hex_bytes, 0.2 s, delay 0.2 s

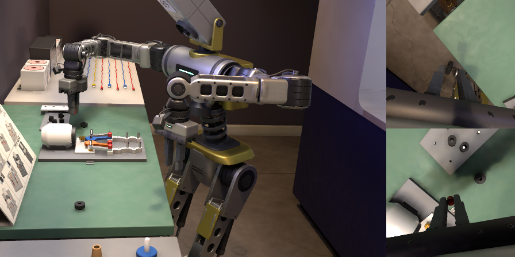R -389 558 1707, 0 100 0, 36 0 93, 14. L -13 516 1192, 0 100 0, -74 0 68, 26. Base. Camera 1547, 2 33 94, 100 -7 0

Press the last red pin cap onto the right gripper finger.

58A6F680A80A8027E4F03800800800800800800C34800800800
